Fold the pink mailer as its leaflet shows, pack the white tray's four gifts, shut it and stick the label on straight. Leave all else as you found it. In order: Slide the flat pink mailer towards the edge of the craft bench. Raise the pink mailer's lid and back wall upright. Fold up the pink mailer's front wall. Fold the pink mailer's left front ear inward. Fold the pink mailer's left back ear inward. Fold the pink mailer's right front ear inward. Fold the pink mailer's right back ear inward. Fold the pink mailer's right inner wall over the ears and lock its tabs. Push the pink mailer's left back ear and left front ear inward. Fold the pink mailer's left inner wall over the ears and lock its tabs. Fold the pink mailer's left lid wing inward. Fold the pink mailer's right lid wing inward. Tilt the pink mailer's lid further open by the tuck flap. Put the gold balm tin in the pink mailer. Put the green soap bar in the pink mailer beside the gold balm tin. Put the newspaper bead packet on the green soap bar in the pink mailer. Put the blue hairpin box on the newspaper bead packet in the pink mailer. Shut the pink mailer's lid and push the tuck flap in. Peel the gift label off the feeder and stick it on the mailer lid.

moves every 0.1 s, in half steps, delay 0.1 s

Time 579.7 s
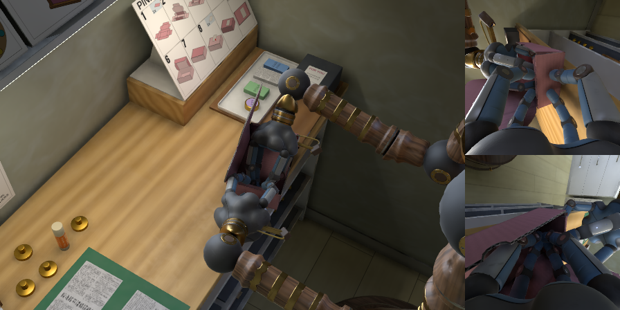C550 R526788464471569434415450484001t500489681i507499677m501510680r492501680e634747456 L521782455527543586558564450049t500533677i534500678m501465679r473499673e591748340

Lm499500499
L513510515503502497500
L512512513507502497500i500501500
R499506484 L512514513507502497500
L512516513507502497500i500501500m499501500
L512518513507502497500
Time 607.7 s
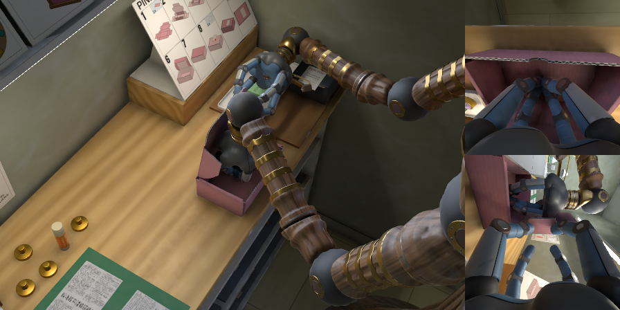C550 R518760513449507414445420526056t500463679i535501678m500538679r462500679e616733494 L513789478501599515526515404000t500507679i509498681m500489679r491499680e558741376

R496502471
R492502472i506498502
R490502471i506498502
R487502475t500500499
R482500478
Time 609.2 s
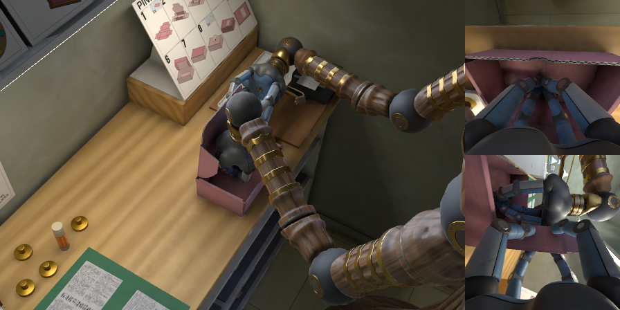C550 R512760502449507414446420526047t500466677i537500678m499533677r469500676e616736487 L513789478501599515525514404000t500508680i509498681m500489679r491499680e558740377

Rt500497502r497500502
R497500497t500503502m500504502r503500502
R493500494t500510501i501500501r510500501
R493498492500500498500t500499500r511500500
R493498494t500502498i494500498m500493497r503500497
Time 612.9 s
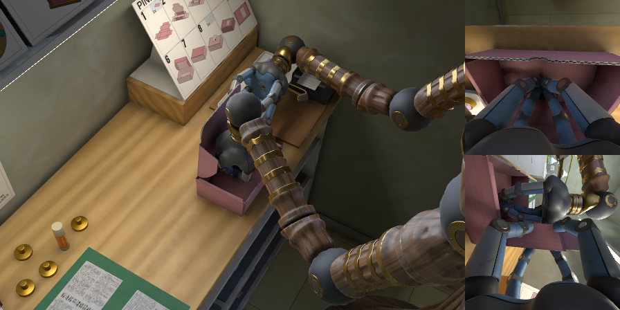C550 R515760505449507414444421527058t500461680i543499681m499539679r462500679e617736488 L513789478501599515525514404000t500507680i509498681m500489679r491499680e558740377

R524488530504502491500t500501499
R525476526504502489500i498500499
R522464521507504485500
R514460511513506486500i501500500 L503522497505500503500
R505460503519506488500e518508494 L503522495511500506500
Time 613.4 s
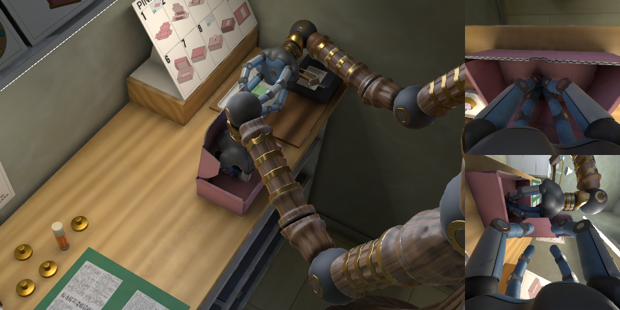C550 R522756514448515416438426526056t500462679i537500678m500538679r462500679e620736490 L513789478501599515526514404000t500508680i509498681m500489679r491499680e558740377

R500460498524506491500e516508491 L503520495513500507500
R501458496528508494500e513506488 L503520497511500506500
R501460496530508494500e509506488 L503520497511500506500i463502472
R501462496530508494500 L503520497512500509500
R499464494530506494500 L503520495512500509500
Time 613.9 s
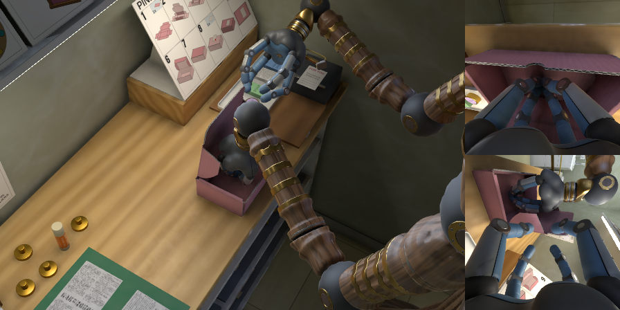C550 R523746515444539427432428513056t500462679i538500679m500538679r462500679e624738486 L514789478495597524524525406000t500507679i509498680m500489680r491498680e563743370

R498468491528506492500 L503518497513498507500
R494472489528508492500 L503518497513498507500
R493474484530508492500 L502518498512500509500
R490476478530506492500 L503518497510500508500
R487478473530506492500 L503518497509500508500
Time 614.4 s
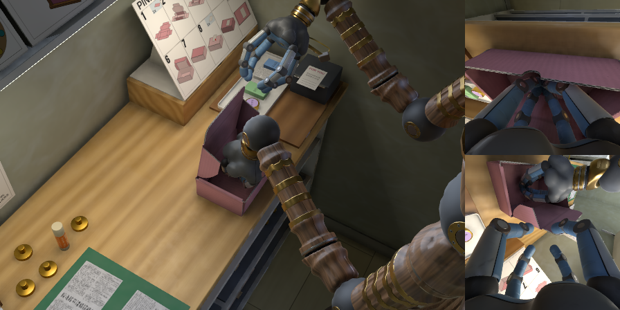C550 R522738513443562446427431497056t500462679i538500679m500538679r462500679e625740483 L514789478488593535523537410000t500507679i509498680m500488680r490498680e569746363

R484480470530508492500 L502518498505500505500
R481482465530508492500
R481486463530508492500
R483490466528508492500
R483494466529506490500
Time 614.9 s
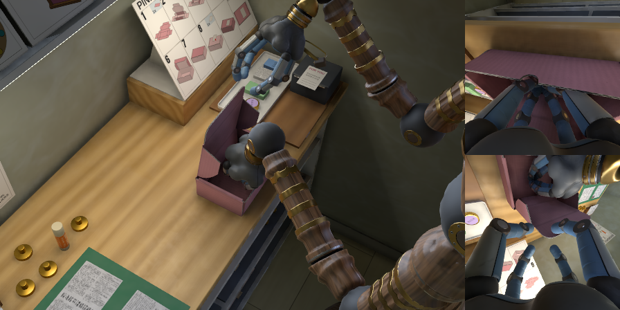C550 R518733506446579471421440484056t500462679i538500679m500538679r462500679e622741479 L514789478485591539521541411000t500506679i509497680m500488680r490498680e572747360

R483498466529506488500
R479500465529508488500
R475502462529508488500
R476500460530506486500
R478500461528506485500
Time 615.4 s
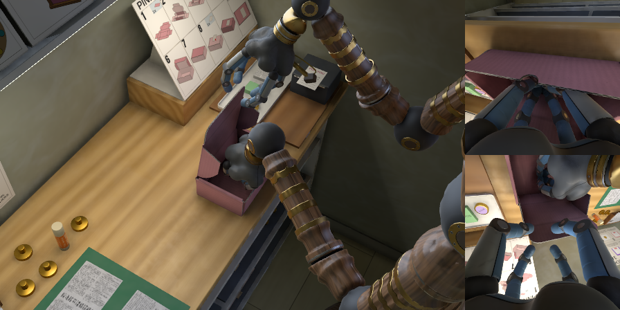C550 R512733498454589498414455475056t500462679i538500679m500538679r462500679e617740476 L514789478485591539521541412000t500506679i509497680m500488680r490498680e572747360

R479504465523506488500
R480502469520504492500e479486524
R485502474516504493500e486480548
R494504489509502496500e492484537
hold
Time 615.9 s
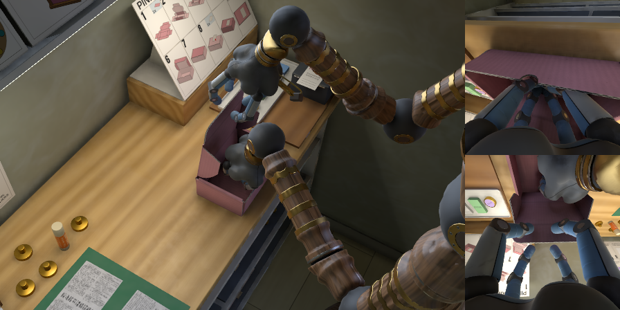C550 R507734489464591519409470472056t500462679i538500679m500538679r462500679e610736481 L514789477485591539521542412000t500506679i509497680m500488680r490498680e572747360

hold
hold
R500500500500500500500
Rt500503500i497500500m500497500r503500500
R500502498t500504500i496500500m500495500r505500500
R503506497t500504500i496500500
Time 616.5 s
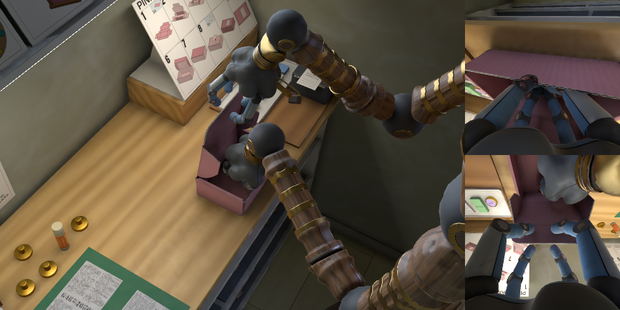C550 R507734489465591520409471471053t500464679i537500679m500536679r464500679e610736483 L514789477485591539521542412000t500506679i509497680m500488680r490498680e572747360

R505508497t500504500i496500500m500495500r505500500
Rt500504500i496500500m500495500r505500500
R502502500t500504500i495500500m500495500r505500500
Rt500504500i495500500m500495500r505500500
Rt500504500i495500500m500495500r505500500
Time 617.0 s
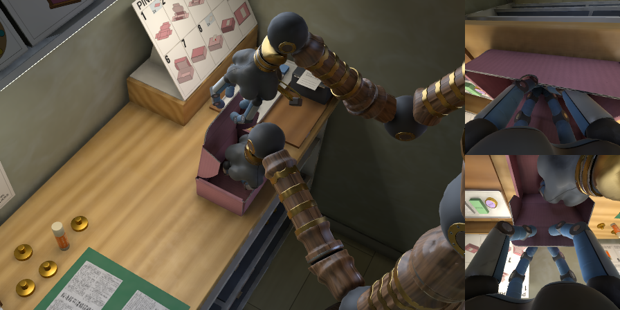C550 R508736489465591520409471471039t500470679i530500679m500529679r471500679e611737482 L514789477485591539521542412000t500506679i509497680m500488680r490498680e572747360

Rt500504500i495500500m500495500r505500500
Rt500504500i495500500m500495500r505500500
Rt500504500i495500500m500495500r505500500
Rt500504500i495500500m500495500r506500500
R500500498t500504500i495500500m500494500r506500500
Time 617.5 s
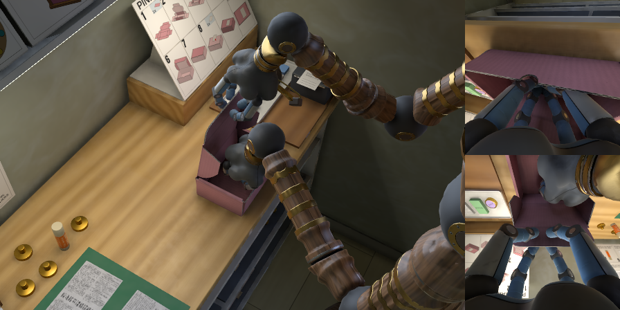C550 R507736489465591520409471471025t500477679i523500679m500522679r478500679e612737482 L514789477485591539521542412000t500506679i509497680m500488680r490498680e572747360

R503500497502500502500t500504500i495500500m500494500r506500500
R505502497503500505500t500504501i495500500m500494500r506500500
R502502498503500505500t500505500i494500499m500494499r506500499
R498500502503500505500t500505500i494500500m500494499r507500499
R491500504503500505500t500506499i499500499m500494499r506500499
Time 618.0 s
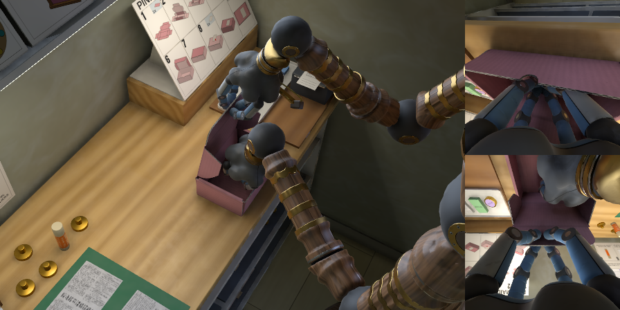C550 R508736489462590522410469471011t500483679i516500679m500514679r486500680e613738480 L514789478485591539521542412000t500506679i509497680m500488680r490498680e572747360

R488502508503500505500t500505497i492500495m500492495r509500495
R486504507t500513492i480500487m500479486r521499486
R486504507t500520486i469501479m500469476r531499476
R484504509t500520486i470503479m500468476r532499476
R484504507i472505480
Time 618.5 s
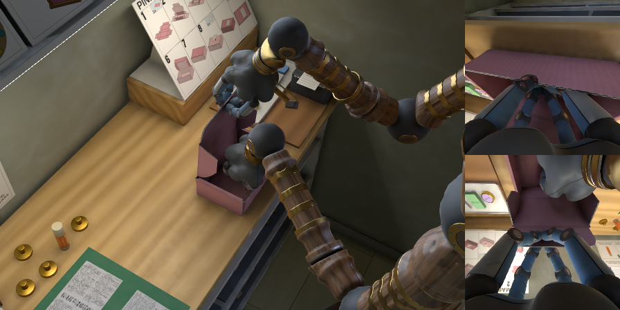C550 R504736491460589523410468470004t500487677i512497677m500511678r489501678e613738480 L514789478485591539521542412000t500506679i509497680m500488680r490498680e572747360

R491504504r530498477
Rt500518488
Ri473506481m501469478
hold
R496504501
R491510504501500504500i473507481m501469477
R484514507503500507500
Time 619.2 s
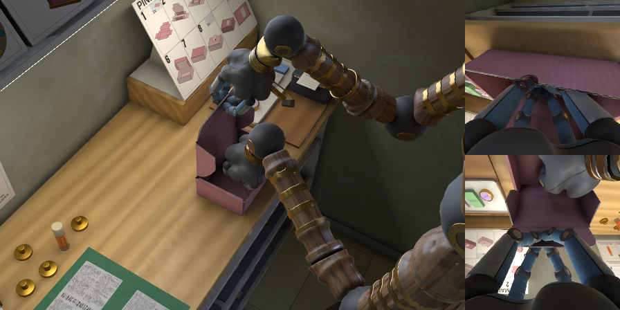C550 R503736492460589523410468470004t500488677i512497677m500511678r489501678e612737482 L514789478485591539521542412000t500506679i509497680m500488680r490498680e572747360

R481516510
R477518512i473508481r531497477
R477518512502500502500
R477518512
R479518510i474509481
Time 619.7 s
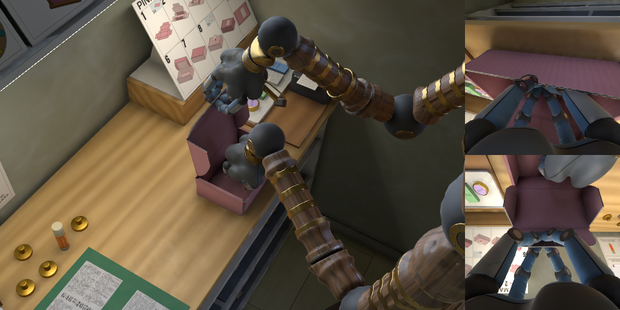C550 R497738495457587524411465470003t500488677i511498677m500511678r490501678e611736482 L514789478485591539521542412000t500506679i509497680m500488680r490498680e572747360

R481520510
R481522510
R481522510
R482522508
R484524509i475510482m500469477r530496477
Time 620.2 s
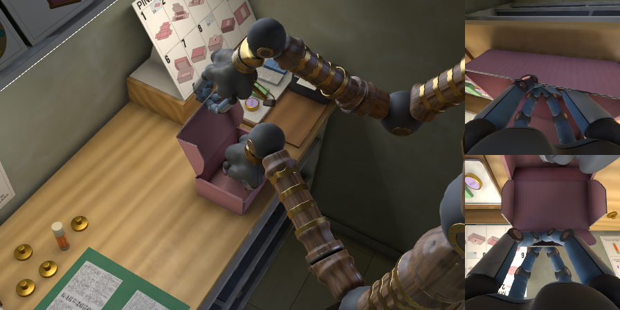C550 R492741498457587524412465470003t500488677i511499676m500511678r490501678e609735484 L514789478485591539521542412000t500506679i509497680m500488680r490498680e572747360

R484524509500500500500
R484524507
R486526507
R486526507
R488526508
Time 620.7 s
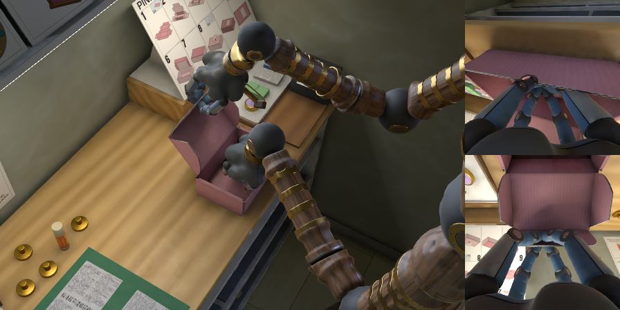C550 R487745501457587525412464470003t500488677i511499676m500511678r490501677e608734485 L514789478485591539521542412000t500506679i509497680m500488680r490498680e572747360

R488526508
R491524506
R491524506t499517489i475511482r530495477
R491528506
R493528505
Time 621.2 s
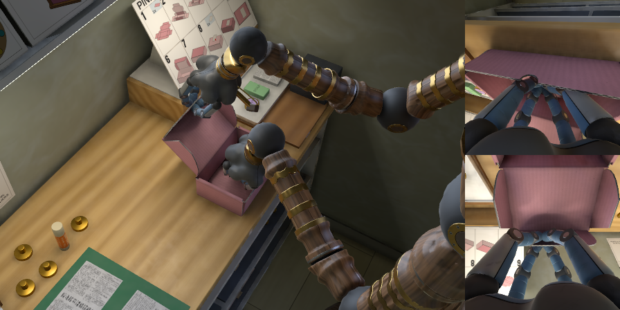C550 R483751503456587525412464470003t500488677i511499676m500511677r490501677e607734485 L514789478485591539521542412000t500506679i509497680m500488680r490498680e572747360

R498518502
hold
Rt499517489i476512483m499469477
hold
R505502497
R511490494
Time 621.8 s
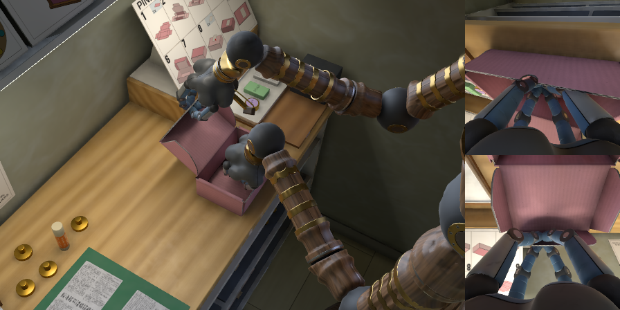C550 R481753504456586525412464470003t500488677i511499677m500511677r490501677e607734485 L514789478485591539521542412000t500506679i509497680m500488680r490498680e572747360

R519476490
R523472487t499517489i476513482e503498505
R523476487
R525478487
R528480485
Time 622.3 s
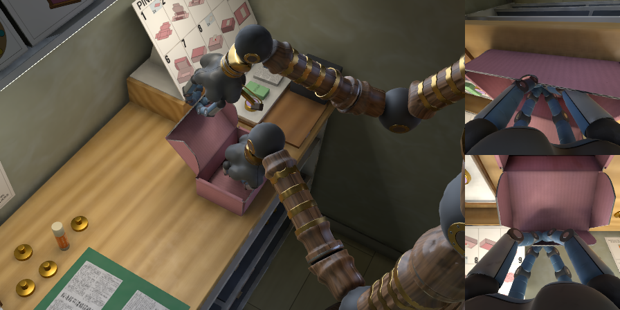C550 R486747501456586525412464469003t500488677i511499677m500511677r490501677e608734485 L514789478485591539521542412000t500506679i509497680m500488680r490498680e572747360

R528480485
R528482483t499516489i476514482m499468476r531494476
R530484482
R530488482t499512493i482509488m499477484r522496485
R519494488t500504498i495503497m500493496r507499496
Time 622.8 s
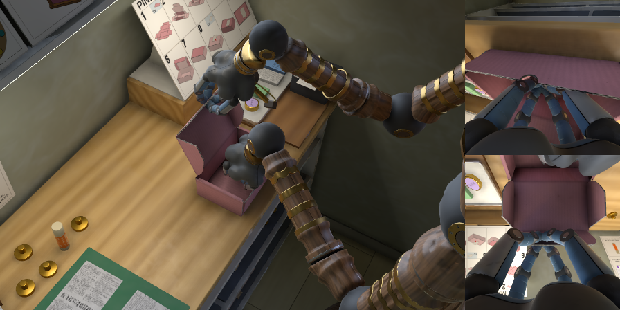C550 R494741497456586525412464469003t500488677i511499677m500511677r490501677e611736483 L514789478485591539521542412000t500506679i509497680m500488680r490498680e572747360

Rt500499500i501500500m500501500r499500500
Rm500501500r499500500
Rt500498499i502501499m500501499r499500499
R502502500t500498499i502501499m501501499r499499499
Rt500493500i507501500m501508499r492499499
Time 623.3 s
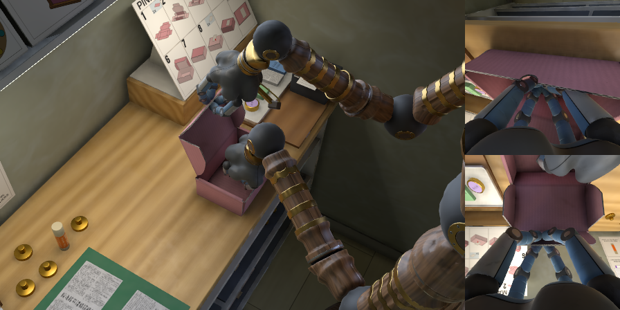C550 R495740496457587525412464470009t500485677i514498677m499514678r487502678e611736482 L514789478485591539521542412000t500506679i509497680m500488680r490498680e572747360

Rt500486501i514501501m501516500r483499500
Rt500482502i518501503m501524501r475498501
Rt500484501i518501502r480499501
Rt500491501m500510502r489500502
Rr497500501
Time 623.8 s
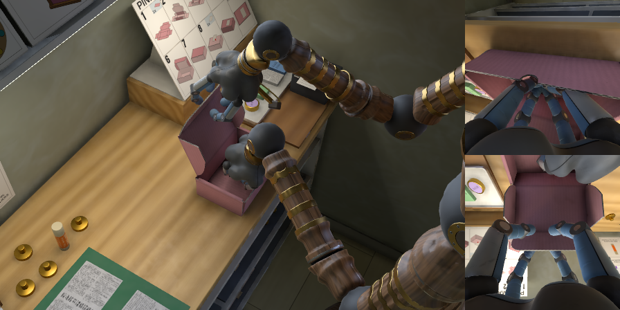C550 R495741496457587524412465470052t500465678i533500678m500537678r463500678e612736482 L514789478485591539521542412000t500506679i509497680m500488680r490498680e572747360

R503492497
R517466489
R526446483
R517462485
hold
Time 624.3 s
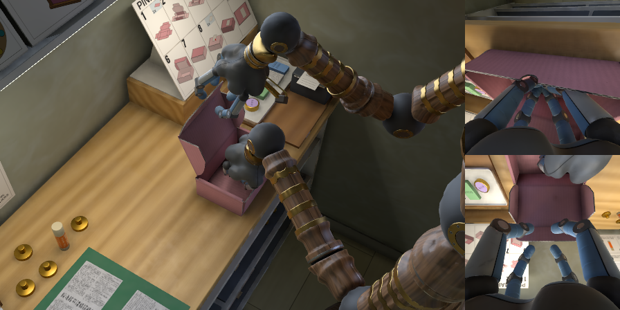C550 R499733494456587525412464469056t500463679i537500679m500538679r462500679e610736483 L514789478485591539521542412000t500506679i509497680m500488680r490498680e572747360

hold
R500500500
hold
hold
R502500500
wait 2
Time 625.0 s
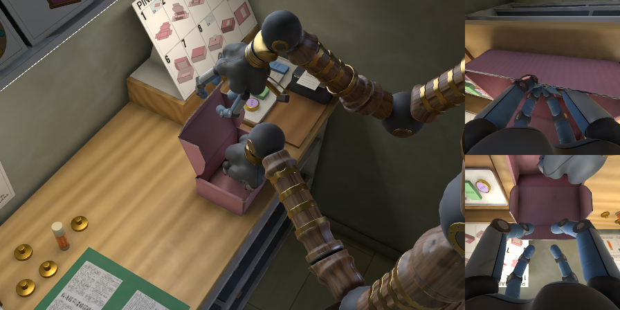C550 R499733494457587525412465470056t500463679i537500679m500538679r462500679e610735483 L514789478485591539521542412000t500506679i509497680m500488680r490498680e572747360

R502498500 L500514500
R507494506498500498500 L502502500
R514490511497500493500 L502486498
R523492525496500491500 L501470496502500500500
R530496541494502491500 L502460492504500499500
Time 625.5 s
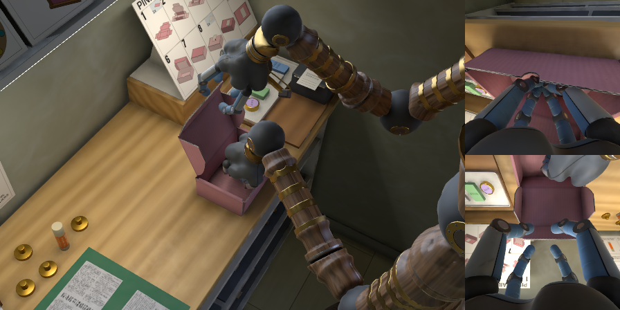C550 R501732496460588523411467470056t500463679i537500679m500538679r462500679e609735484 L514788478485591539521541412000t500507679i509498680m500489679r490498680e572747360

R538502553492502488500 L502460488504500499500
R540504562493500486500t500497500i503500500m500502500r498500500e511488537 L501460488504500499500
R536504563494500489500t500492500i509500500m500508500r492500500e519478563 L498464489505500497500
R532506562494500489500t500487500i514500500m500513499r487500500e526468579 L498470489
R532508560494500489500t500484500i517500500m500517500r483500500e527468573 L497472487505502497500
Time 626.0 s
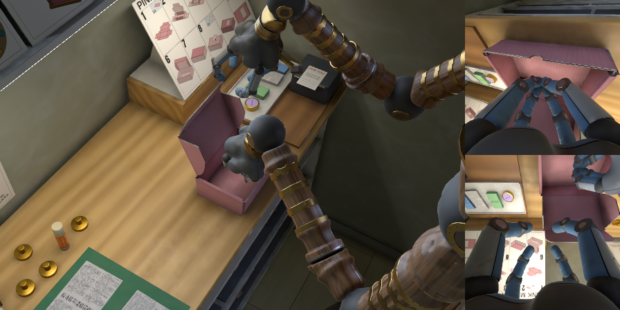C550 R511733512469593518407475473065t500457679i543500679m500542679r458500679e612732494 L514777475486589543522545413000t500507679i509498680m500489679r490498680e572747359

R531508558494500491500t500488500m500513500r487500500e524472560 L495470485507502495500
R527510555494502491500t500493500e523472554 L495470476509502494500
R524510552494500491500i503500500e518476543 L494472472511502494500
R524514552494500491500e513484527 L490474469511502494500
R521518554494500491500 L489474467510502492500
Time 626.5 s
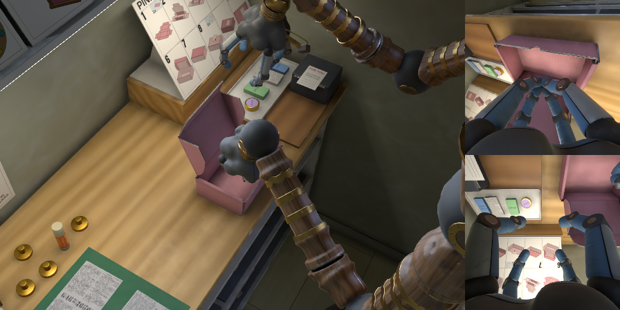C550 R519736528478597513405482474095t500442679i557500679m500557679r442500679e620725509 L512769470491586550523551417000t500507679i509498680m500489679r490498680e573747356

R521520556495500493500 L487476467510504492500
R521522556495500493500 L484482468511502494500
R521522554496502491500 L486486468511502494500
R521522554498502491500 L485490466510502492500
R519522553497500493500 L485492466508504490500
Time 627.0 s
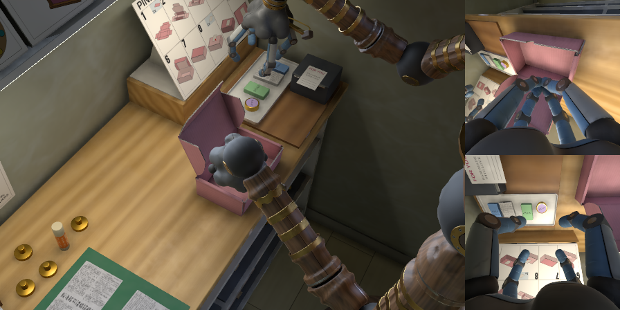C550 R525743544486599507404488475095t500442679i557500679m500557679r442500679e623722514 L509764462498581559525557422000t500507679i509498680m500489679r490498680e576748352

R519524555495500493500 L483494466508504490500
R519526555496502491500 L483496466508504490500
R520526551498502491500 L481496465508504490500
R521526547497500493500 L480496467508504490500
R521528547497500495500e506484520 L479496465508502490500
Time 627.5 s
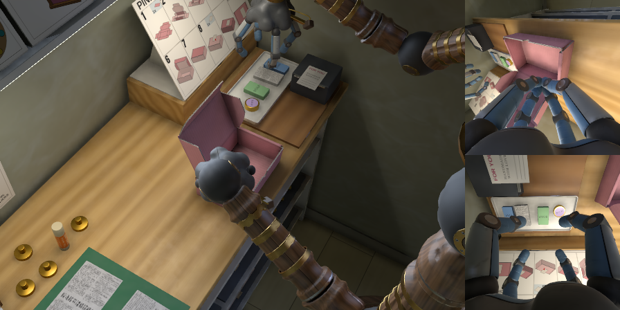C550 R530750559494600503403495476095t500442679i557500679m500557679r442500679e624718519 L504762453508576565528561426000t500507679i509498681m500489679r490498680e576748350

R519530547499500496500 L481498465508504490500
R519532547499500496500 L479498465508504490500
R519534545499500496500 L479498465508504490500
R520534543499502496500 L477500462508504490500
R514522530499502496500 L485500474508502493500
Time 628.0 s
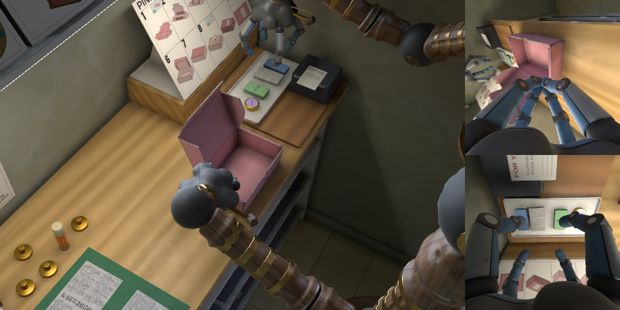C550 R536760573499600500403499476095t500442679i557500679m500557679r442500679e625714523 L498762445517569570532564430000t500507679i509498680m500489679r490498680e573748349

R506506509500500498500 L495500487
R502498498 L501498496
hold
R501498496
hold
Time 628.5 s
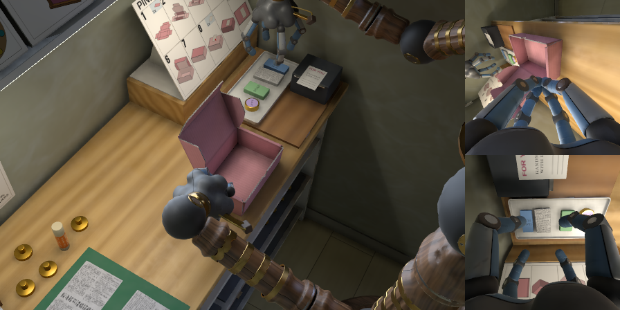C550 R537762575500600500403500476095t500442679i557500679m500557679r442500679e625713525 L497762442519567572532565431000t500507679i509498680m500489679r490498680e573748349

hold
R499498494
hold
hold
hold
R492500472t500504500i496500500m500496500r504500500
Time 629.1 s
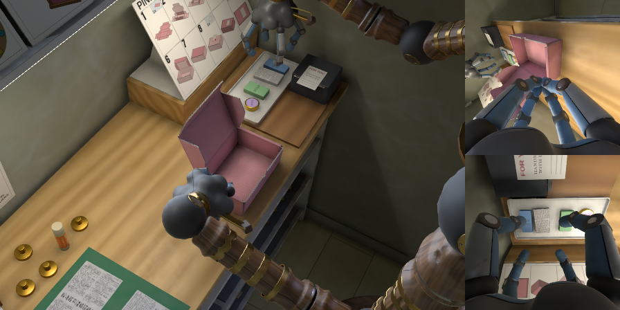C550 R537762575500600500403500476095t500442679i557500679m500557679r442500679e625713524 L497762442519567572532565431000t500507679i509498680m500489679r490498680e572748349

R483504445t500510500i491500500m500490500r509500500
R478506438t500512500i488500500m500488500r512500500
R479506446t500513500i488500500m500488500r512500500
R480510449t500512500i488500500m500487500r512500500
R482512451t500506500i494500500m500494500r505500500
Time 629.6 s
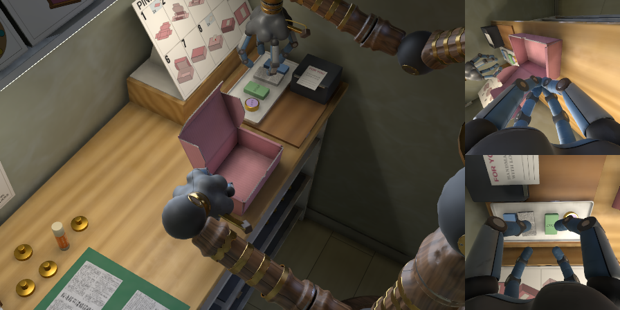C550 R532764562500600500403500477067t500457679i545500679m500544679r455500679e623718519 L497762442519567572532565431000t500507679i509498680m500489679r490498680e572748349

R484516452t500504500i495500500m500494500r505500500e493510486
R483518454t500503499i498500499m500496499r503500499
R484522458t500507498i492500497m500491497r509500497
R484526460t500501500i499500500m500498500r501500500
R486532462t500498501i500500501m500502501r500500501
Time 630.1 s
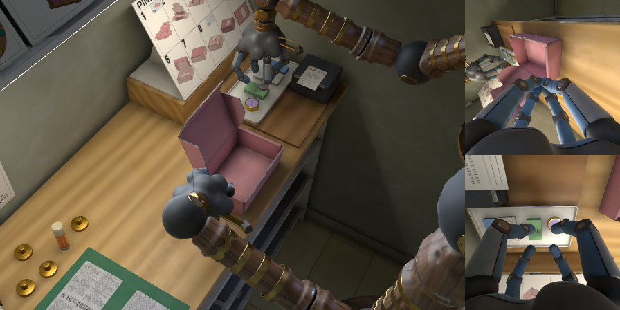C550 R527770550501600500403500476047t500466678i536500677m500534678r465500677e621721514 L497762442519567572532565431000t500507679i509498680m500489679r490498680e572748349

R489536465
R490542469
R489542473
R493524484
R497506493
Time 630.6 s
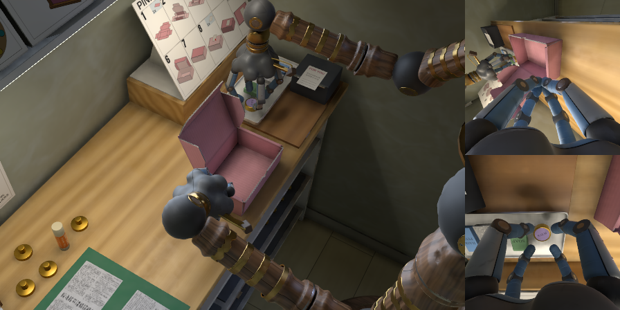C550 R523781542501600500403501476054t500463679i537500679m500537679r463500679e620725509 L497762442519567572532565431000t500507679i509498680m500489679r490498680e572748349

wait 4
R502498498
hold
R502496500
hold
R502498498
hold
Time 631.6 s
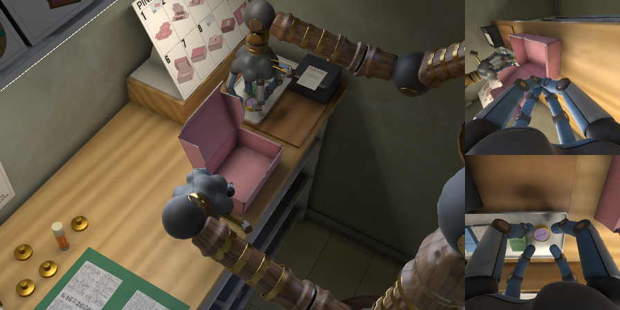C550 R523781542500600500403500476054t500463679i537500679m500537679r463500679e620725508 L497762442519567572532565431000t500507679i509498680m500489679r490498680e572748349

R502502498
R502510498
R502516498
R502516498
R502516498
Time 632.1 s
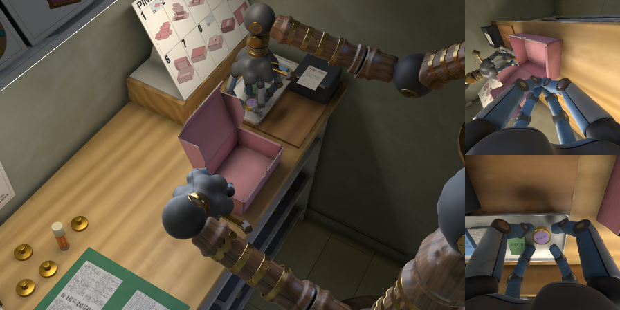C550 R524784542500600500403500476054t500463679i537500679m500537679r463500679e620726508 L497762442519567572532565431000t500507679i509498680m500489679r490498680e572748349

R500516498
R500512498
hold
hold
Rt500503500i498500500m500497500r503500500
Rt500509500i492500500m500491500r508500500
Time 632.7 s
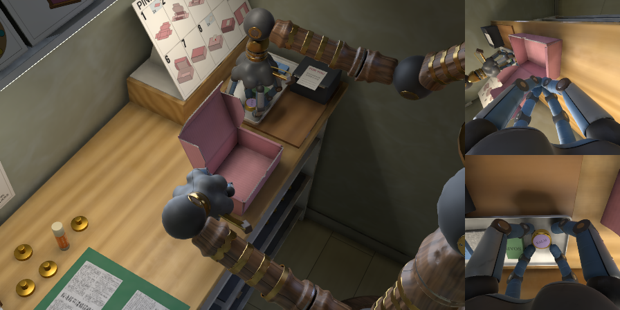C550 R524787542500600500403500476054t500463679i537500679m500537679r463500679e620727507 L497762442519567572532565431000t500507679i509498681m500489679r490498680e572748349

Rt500511500i489500500m500488500r512500500
Rt500506500i490500500m500494500r505500500
Rt500501500i495500500m500499500r501500500
Rt500505498i497500498m500494497r506500497
Rt500509496i491500495m500487494r513500494
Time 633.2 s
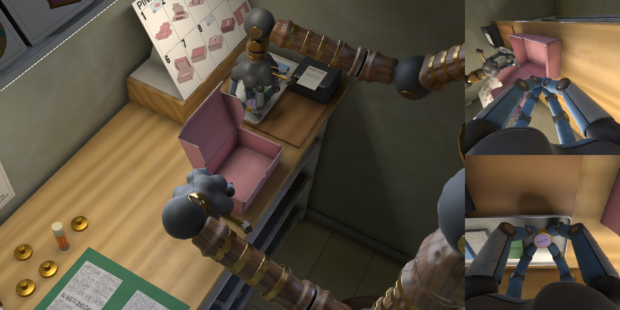C550 R524787542500600500403500476038t500472680i529500679m500530680r470500679e620727507 L497762442519567572532565431000t500507679i509498680m500489679r490498680e572748349

Rt500512494i487500493m500483492r517500492
Rt500511495i488500494m500485493r515500493
hold
Rm499484493
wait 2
R502468498
R503442495t500511495i487499494m499483493r516500493e499488516
R512440480500498500500t500512495i486499494m500482492r517500493e506496509
